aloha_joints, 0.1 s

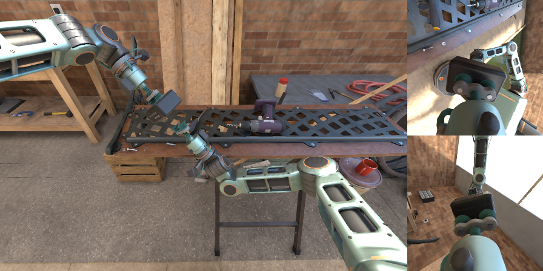R joints 72 18 70 95 -70 -8 -36, 530 75 989, 27 65 71, -52 -53 68, 40. L joints 135 27 42 80 10 -76 152, 566 132 1054, -26 -63 -73, -52 -55 66, 0. Torso joints 532. Camera 133 1 1336, 71 -1 -70, -1 -100 0
[2.359, 0.475, 0.730, 1.395, 0.178, -1.326, 2.660, 0.00, 1.253, 0.306, 1.217, 1.658, -1.223, -0.135, -0.626, 1.00, 0.532]

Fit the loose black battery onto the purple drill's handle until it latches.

[2.354, 0.445, 0.668, 1.327, 0.191, -1.444, 2.638, 0.00, 1.202, 0.228, 1.243, 1.630, -1.239, -0.072, -0.643, 1.00, 0.532]
